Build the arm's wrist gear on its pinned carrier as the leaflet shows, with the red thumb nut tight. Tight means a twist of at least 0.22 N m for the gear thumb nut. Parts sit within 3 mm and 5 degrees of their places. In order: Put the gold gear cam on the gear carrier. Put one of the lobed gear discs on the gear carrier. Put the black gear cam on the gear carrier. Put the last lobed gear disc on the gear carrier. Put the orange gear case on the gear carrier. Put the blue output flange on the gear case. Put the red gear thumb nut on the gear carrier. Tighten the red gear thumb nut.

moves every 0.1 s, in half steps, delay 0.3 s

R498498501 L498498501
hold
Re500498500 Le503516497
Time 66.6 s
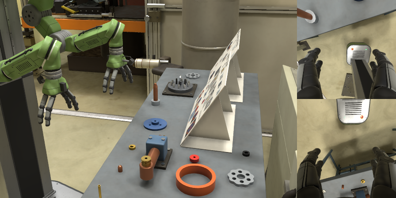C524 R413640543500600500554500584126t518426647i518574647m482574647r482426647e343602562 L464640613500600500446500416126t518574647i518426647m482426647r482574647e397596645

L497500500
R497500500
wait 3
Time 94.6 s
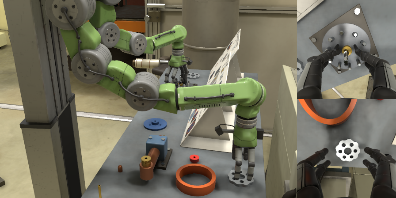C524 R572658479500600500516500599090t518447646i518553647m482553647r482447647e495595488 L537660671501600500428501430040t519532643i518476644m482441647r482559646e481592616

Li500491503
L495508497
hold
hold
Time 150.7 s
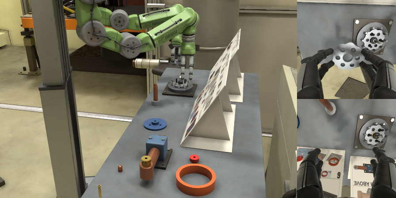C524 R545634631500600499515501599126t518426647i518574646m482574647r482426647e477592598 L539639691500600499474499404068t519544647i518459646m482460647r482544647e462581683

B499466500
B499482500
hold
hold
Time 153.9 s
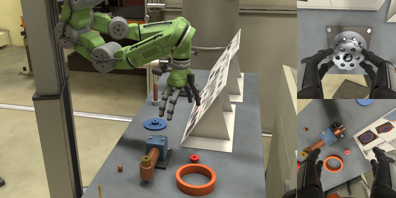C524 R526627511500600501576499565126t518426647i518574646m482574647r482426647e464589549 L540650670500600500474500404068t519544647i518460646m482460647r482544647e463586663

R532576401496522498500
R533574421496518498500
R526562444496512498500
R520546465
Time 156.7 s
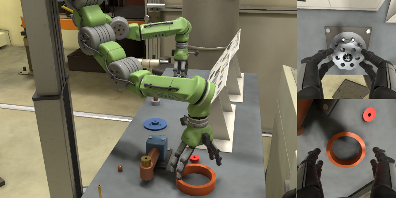C524 R535655476500600500589500546126t518426647i518574646m482574647r482426647e479595529 L540651669499600499473499404068t519544647i518460646m482460647r482544647e463586663

L498506501
L497506503
L497506503
L497504503
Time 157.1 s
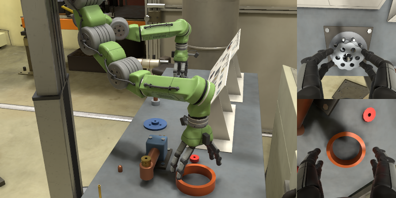C524 R535655476500600500589500546126t518426647i518574646m482574647r482426647e479595529 L540653669499600499474499404068t519544647i518460646m482460647r482544647e463587663

L498502501
L498502501
L498502501
hold
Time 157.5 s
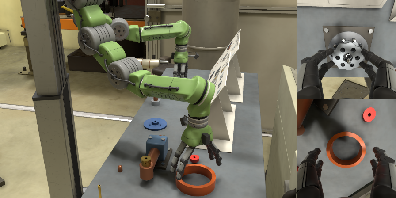C524 R535655476500600500589500546126t518426647i518574646m482574647r482426647e479595529 L540655669499600499474499404068t519544647i518460646m482460647r482544647e463587663

L496502501
hold
hold
L498498501
hold
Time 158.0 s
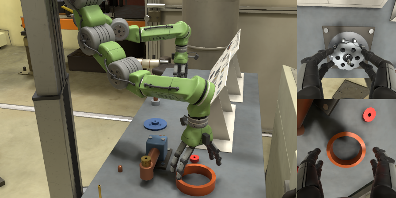C524 R535655476500600500589500546126t518426647i518574646m482574647r482426647e479595529 L540655669499600499474499404068t519544647i518459646m482460647r482544647e463588663

hold
hold
hold
hold
hold
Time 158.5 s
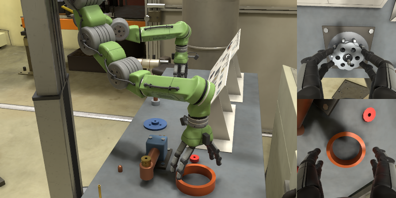C524 R535655476500600500589500546126t518426647i518574646m482574647r482426647e479595529 L540655669499600499474499404068t519544647i518459646m482459647r482544647e463587663

hold
Lt500488499i500521497m500522496r500476496
L498500501t500494500i500510499m500511499r500489499
L498502501t500501500i500500501m500500501r500500501
Li500499500m500499500r500501500
Lt500501500i500499500m500499500r500501500
Lt500503500i500495500m500495500r500503500
Lt500505500i500493500m500493500r500505500
Lt500510500i500488500m500488500r500510500
Lr500507500
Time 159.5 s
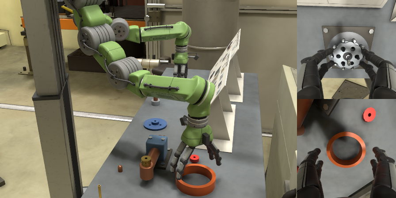C524 R535655476500600500589500546126t518426647i518574646m482574647r482426647e479595529 L540656669499600499474499404071t519545647i518458647m482458647r482545647e463588663

Lt500504500
hold
hold
hold
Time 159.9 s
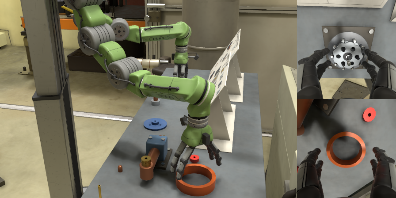C524 R535655476500600500589500546126t518426647i518574646m482574647r482426647e479595529 L540656669499600499474499404092t519555647i518447647m482447647r482554647e463588663

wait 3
Re503510497 L496490501t500503500i500497500m500497500r500504500e500506500
L496476501502500499500t500505500i500494500m500494500r500506500
L497452503i500495500
L497434503
R497498503 L497442503
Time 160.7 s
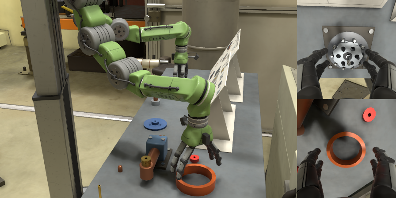C524 R535655476500600500589500546126t518426647i518574646m482574647r482426647e479597529 L540655669499600500474499404096t519557647i518444647m482444647r482556647e463588663

L497464503
L498484501
hold
L498498501
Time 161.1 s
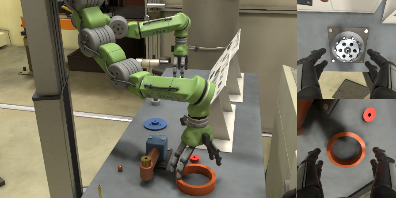C524 R535655476500600500589500546126t518426647i518574646m482574647r482426647e479597529 L540643669500600500473500404103t519560647i518440647m482440647r482560647e462584663

hold
hold
R496502498
R495510497
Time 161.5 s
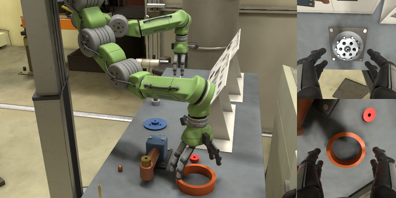C524 R535655476500600500589500546126t518426647i518574646m482574647r482426647e479597529 L540642669500600500474500404103t519560647i518440647m482440647r482560647e463583663

R496524498501502502500
R497536500
R498538501500500500500
R497534503
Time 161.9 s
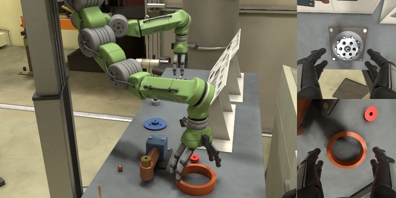C524 R535658476500600500589500545126t518426647i518574646m482574647r482426647e479597529 L540642669500600500474500404103t519560647i518440647m482440647r482560647e463583663

R497520503
R497508503
R497502503
hold
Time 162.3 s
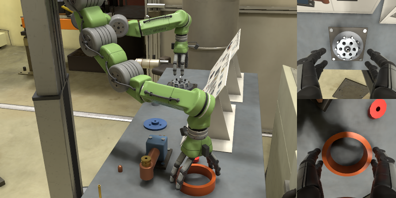C524 R535665476499600500589500545126t518426647i518574646m482574647r482426647e479598528 L540642669500600500474500404103t519560647i518440647m482440647r482560647e463583663

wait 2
Rt500506500i500494500m500494500r500506500
Rt500511500i500488500m500489500r500511500
Rt500511500i500488500m500489500r500511500
Rt500509500i500502500m500500499r500509499
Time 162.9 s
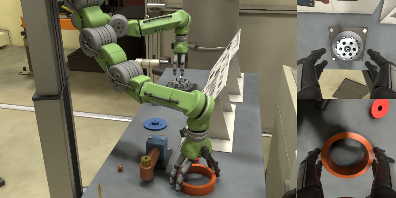C524 R535666476500600500589500545126t518428647i518572647m482572647r482428647e479598529 L540642669500600500474500404103t519560647i518440647m482440647r482560647e463583663

Rt500505502i500487503m500488503r500512503
Rt500514503i500469504m500471504r500525504
Rt500521504i500454502m500455503r500536503
Rt500524503i500459502m500460502r500538502
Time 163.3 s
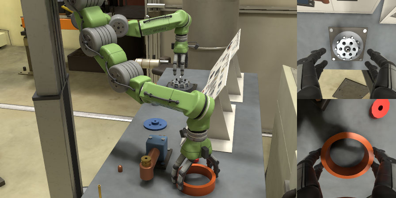C524 R535666476499600500589500545116t518437647i518569646m482568646r482436646e479598529 L540642669500600500474500404103t519560647i518440647m482440647r482560647e463583663

Ri500462502m500462502r500539502
Rm500463502
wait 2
R498490501 L499498508500496500500t500493500i500505500m500504500r500496500
R497478503 L501498517500492500500t500487500i500510500m500510500r500490500
R496450508499498498500 L506498539499482498500i500511500m500511500r500489500
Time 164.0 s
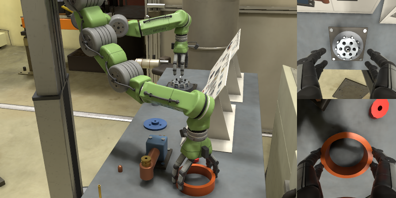C524 R535666476499600500589500545113t519435647i518565647m482564647r482435647e479598529 L540642669500600500474500404103t519560647i518440647m482440647r482560647e463583663

R491426518499496498500 L511498564499468498500i500511500m500511500r500489500
R483408545500492500500 L516498591500456500500t500497500i500511500m500511500r500489500
R475402576500484500500 L517500608500448500500t500497500i500511500m500511500r500489500
R470402605500476500500 L520500611502446499500t500495500i500512500m500511500r500489500
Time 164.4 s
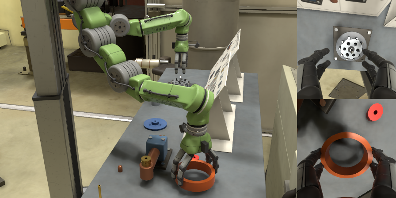C524 R534657477500600500589500546113t519435647i518565647m482564647r482435647e477598530 L542642676500600500487500401079t519547647i518452647m482451647r482549647e465582666

R469404625501472502500e481492534 L520498606502448499500t500493500i500510500m500511500r500489500e540492542
R475408633501470502500 L517496590502456499500t500492500i500505500m500505500r500495500
R485414632500468500500 L514496574502464499500t500489500i500504500m500505500r500496500
R495432634503464503500 L509498555502474499500t500492499i500514497m500514497r500486497
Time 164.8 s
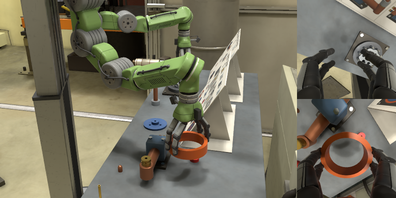C524 R528637497500600499580500560113t519435647i518565647m482564648r482435647e470599542 L546642699499600499525499403060t519542647i518465647m482465647r482535647e473580674

R506452638503462503500 L505498537502482499500t500499500i500502500m500502500r500498500
R518474638503462503500 L502498522502490499500t500499500i500498500m500498500r500502500
R527490636503462500500e494474531 L500498510502494499500e504500505
R533498637503460500500
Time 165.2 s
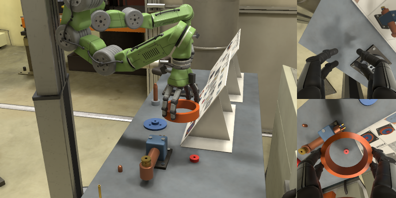C524 R527623526501600498563501578113t519435648i518565647m482564648r482435647e461589555 L549642711499600499545499410041t519532647i518475646m482474646r482526646e479577680

R534498635503460500500t499524503i501462502m501462502r501540502
R527496636503460500500
R517496637503460500500
R500498638503460500500e510496531 Le503502500
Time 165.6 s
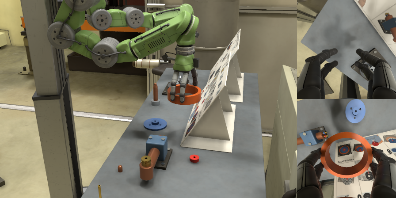C524 R534622554500600499539501592113t519435648i518565647m482564648r482435647e462586561 L549642713500600499547500412046t519531647i518469646m482469647r482531647e479577681

R484504638502460499500i501461501m501462501r501539501e503498532
R474520638502460499500i501461501m501462501r501539501e497506531
R473538637503462500500i501461501m501462501r501539501e501518533
R483544636504464499500i501461501m501462501r501539501e518522540 Le503494500
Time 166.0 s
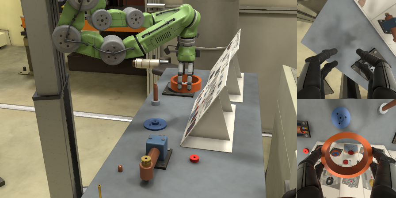C524 R536623583500600498511502599113t519436648i518565647m482565648r482436648e464585568 L549642713500600500547500412046t519531647i518469646m482469647r482531647e479578681

R497544638504464499500t498523502i501461501m501462501r501539501
R516528638504466499500i501461501m501462501r501539501
R527512636503468500500i501462501m501462501r501540501
R535500630503472497500i501462501m501462501r501540501
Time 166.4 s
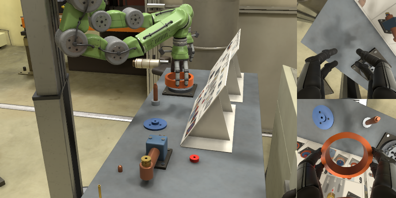C524 R533632612500600499484501599113t519436648i518565647m482565647r482436647e468589576 L549642713500600500547500412046t519531647i518469646m482469647r482531647e479577681

R538494621503476497500i501462501m501462501r501540501
R534492604503484497500i502462501m502462501r502540501
R529492585i502462501m502462501r502540501
R521494563i502462501m502462501r502540501
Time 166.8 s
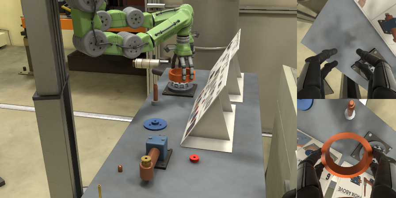C524 R540635639499600498464501593113t519436648i518565647m482565647r482436648e481585593 L549642713500600500547500412046t519531647i518469646m482469647r482531647e479577681

R515492543i502462501m502462501r502540501
R509494524i502462501m502462501r502540501
R503494510i502462501m502462501r502540501
R500496503i502462501m502462501r502540501 L497498497
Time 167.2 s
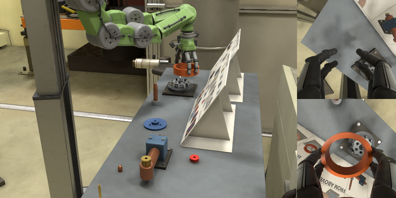C524 R546634654499600498462501592113t519436648i518565647m482565647r482436648e488579603 L549642713500600500547500412046t519531647i518469646m482469647r482531647e479577681

Ri502462501m502462501r502540501
Ri502462501m502462501r502540501
Ri502462501m502462501r502540501
Ri502462501m502462501r502540501
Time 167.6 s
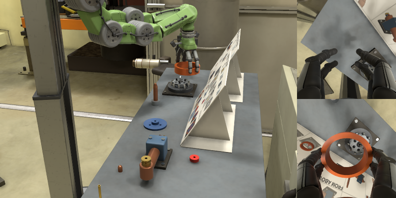C524 R546634656500600499461501592113t519436648i518565647m482565647r482436648e489579604 L549642713500600499547500412046t519531647i518469646m482469647r482531647e479577681

Ri502462501m502462501r502540501
Ri502462501m502462501r502540501 L497496497
R498496494i502462501m502462501r502540501 L496496495
Ri502462501m502462501r502540501
Ri502462501m502462501r502540501
Ri502462501m502462501r502540501
Ri502462501m502462501r502540501
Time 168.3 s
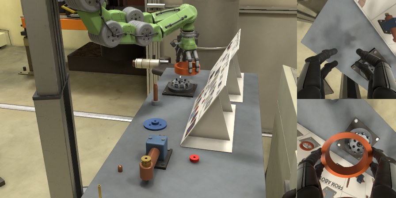C524 R546635655500600499461501592113t519436648i518565647m482565647r482436648e489579604 L549642713500600499547500412046t519531647i518469646m482469647r482531647e478577680

Ri502462501m502462501r502540501 L497498497 B499503500
Ri502462501m502462501r502540501 B495512500
Ri502462501m502462501r502540501 B489524499
Ri502462501m502462501r502540501 L494498505 B486532499
Ri502462501m502462501r502540501 B487530500
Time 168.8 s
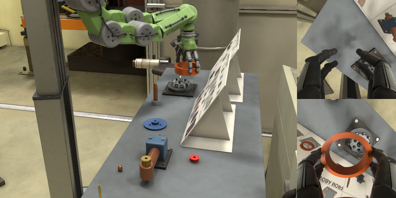C524 R546635656500600500461500592113t519436648i518565647m482565647r482436648e488579606 L549642713500600500547500412046t519531647i518469646m482469647r482531647e478577682

R492494509i502462501m502462501r502540501 B492519501
Ri502462501m502462501r502540501
Ri502462501m502462501r502540501
Ri502462501m502462501r502540501
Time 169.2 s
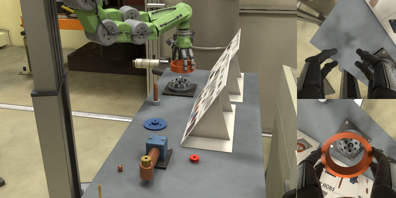C524 R539634669500600499461501592113t519436648i518565647m482565647r482436648e482579617 L542642726500600499547499412046t519531647i518469646m482469647r482531647e472577693

Ri502462501m502462501r502540501
Ri502462501m502462501r502540501
Ri502462501m502462501r502540501
Ri502462501m502462501r502540501
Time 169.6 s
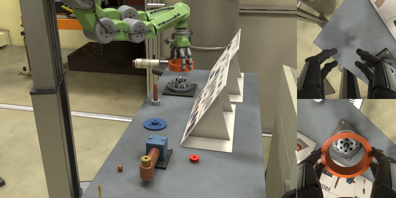C524 R541635666500600500462500592113t519436648i518565647m482565647r482436648e482579616 L544641723500600500547500412046t519531647i518469646m482469647r482531647e472577693

Ri502462501m502462501r502540501
Ri502462501m502462501r502540501
Ri502462501m502462501r502540501
R499496493i503462501m503462501r503540501 L499496493
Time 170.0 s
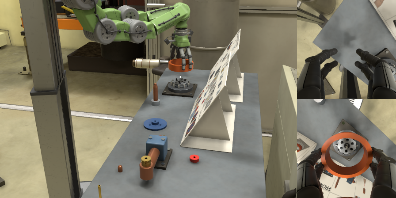C524 R539634669500600499461501592113t519436648i518565647m482565647r482436648e482579617 L542642726500600499547499412046t519531647i518469646m482469647r482531647e472577693

R496500495502492499500i503462501m503462501r503540501
R496508498502486499500i503462501m503462501r503540501 L494498502
R496528495500482500500i503462501m503462501r503541501
R499544493500482500500i503462501m503462501r503541501
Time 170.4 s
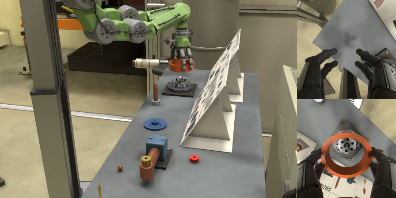C524 R540634668500600500461500592113t519436648i518565647m482565647r482436648e482579616 L543641725500600500547500412046t519531647i518469646m482469647r482531647e472577693

R498550491500488500500i503462501m503462501r503541501
R499540493i503462501m503462501r503541501
R498524494i503462501m503462501r503541501
R497508497i503462501m503462501r503541501
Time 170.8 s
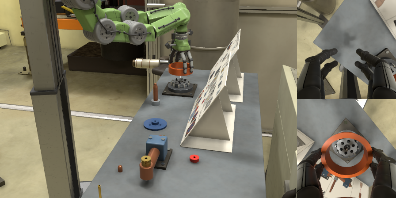C524 R540642667500600500450500586113t519436648i518565647m482565647r482436648e482582616 L542642726500600499547499412046t519531647i518469646m482469647r482531647e472577693

R497500497i503462501m503462501r503541501
Ri503462501m503462501r503541501
R499496498i503462501m503462501r503541501
Rt498523502i503462501m503462501r503541501
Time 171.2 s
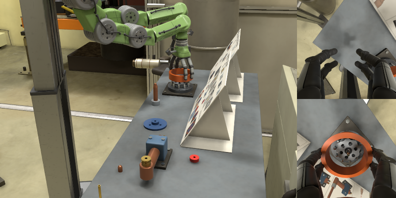C524 R540647667500600500449500586113t519436648i518565647m482565647r482436648e482584615 L543642725500600500547500412046t519531647i518469646m482469647r482531647e472577693

Ri503462501m503462501r503541501
Ri503462501m503462501r503541501
Ri503462501m503462501r503541501
Ri503462501m503462501r503541501
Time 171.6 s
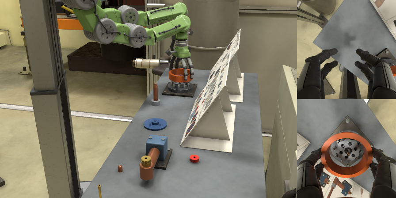C524 R540648667500600500449500586113t519436648i518565647m482565647r482436648e482584615 L543642725500600499547500412046t519531647i518469646m482469647r482531647e472577693

Ri503462501m503462501r503541501
Ri503462501m503462501r503541501
Ri503462501m503462501r503541501
Ri503462501m503462501r503541501
Ri503462501m503462501r503541501
R496496498i503462501m503462501r503541501
Ri503462501m503462501r503541501
Ri503462501m503462501r503541501
Ri503462501m503462501r503541501
Ri503462501m503462501r503541501
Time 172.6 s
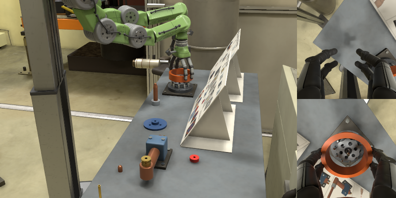C524 R540647667500600500449500586113t519436648i518565647m482565647r482436648e482584615 L543642725500600499547500412046t519531647i518469646m482469647r482531647e472577693

Ri503462501m503462501r503541501
R497496500i503462501m503462501r503541501
R496496501502500499500i503462501m503462501r503541501
R496496501i503462501m503462501r503541501
R496496501502500499500i503462501m503462501r503541501
Ri503462501m503462501r503541501
R496496498i503462501m503462501r503541501
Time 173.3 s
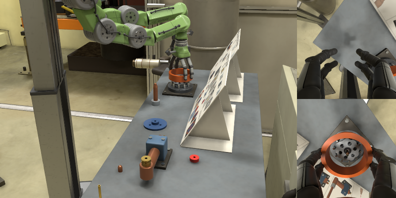C524 R540648667501600500449500586113t519436648i518565647m482565647r482436648e481584615 L543642725500600499547500412046t519531647i518469646m482469647r482531647e472577693

Ri503462501m503462501r503541501
Ri503462501m503462501r503541501
Ri503462501m503462501r503541501
Ri503462501m503462501r503541501
Ri503462501m503462501r503541501
R497498497i503462501m503462501r503541501
R497500497i503462501m503462501r503541501
R497504497i503462501m503462501r503541501
R496506498i503462501m503462501r503541501
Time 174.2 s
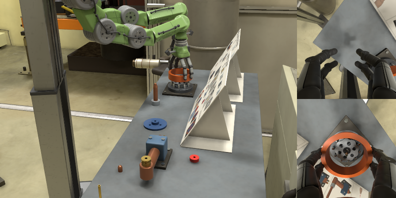C524 R539648668501600501449500586113t519436648i518565647m482565647r482436648e481584615 L543642725500600499547500412046t519531647i518469646m482469647r482531647e472577693

R496506498i503462501m503462501r503541501
R499506498t498522502i503462501m503462501r503541501
R499508498i503462501m503462501r503542501
R497508497502500499500i503462501m503462501r503542501
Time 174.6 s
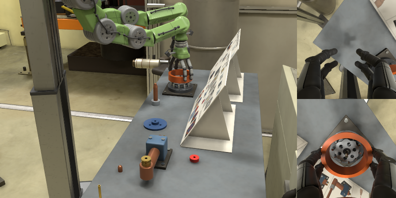C524 R539650668501600501449500586113t519436648i518565647m482565647r482436648e481585615 L543642725500600499547500412046t519531647i518469646m482469647r482531647e472577693

R497506497i503462501m503462501r503542501
R497506497i503462501m503462501r503542501
R497508497i503462501m503462501r503542501
R496508498i503462501m503462501r503542501
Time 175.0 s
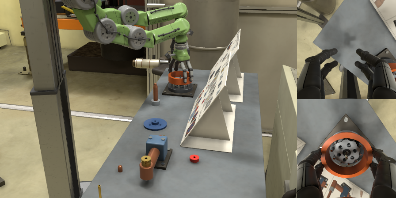C524 R539652668501600501449500586113t518436648i518565647m482565647r482436648e481586615 L543642725500600499547500412046t519531647i518469646m482469647r482531647e472577693

R499506498i503462501m503462501r503542501
R499506498i503462501m504462501r503542501
R497508497i503462501m504462501r504542501
R497508497i504462501m504462501r504542501
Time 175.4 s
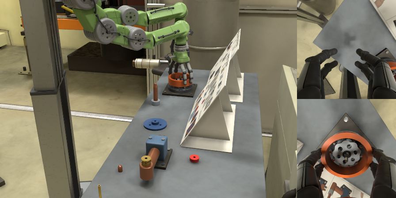C524 R539654668501600501449500586113t518436648i518565647m482565647r482436648e481587615 L543642725500600499547500412046t519531647i518469646m482469647r482531647e472577693

R497506497i504463501m504462501r504542501
R497506497i504463501m504462501r504542501
R497504497i504463501m504462501r504542501
Ri504463501m504462501r504542501
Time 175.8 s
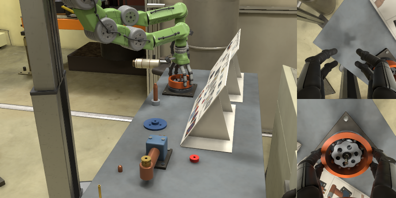C524 R539657668501600501449500586113t518436648i518565647m482565647r482436648e481587615 L543642725500600499547500412046t519531647i518469646m482469647r482531647e472577693

Ri504463501m504462501r504542501
Ri504463501m504462501r504542501
Ri504463501m504462501r504542501
R496500498500500500500t499511502i502481503m502481503r502521503
R497498497498500501500t500499500i500500501m500500501r500500501
R497498497i500501500m500501500r500499500 L497498497502500499500
Rt500499500i500501500m500501500r500499500
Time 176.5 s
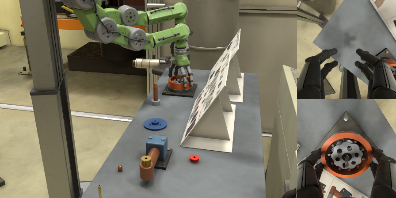C524 R539658668501600501449500586114t518435647i518565647m482565647r482435647e481587616 L543642725500600499547500412046t519531647i518469646m482469647r482531647e472577693

R497494497t500499500i500501500m500501500r500499500
R497486497t500498500i500502500m500502500r500498500
R497466497t500493500i500506500m500505500r500494500
R497440497m500505500
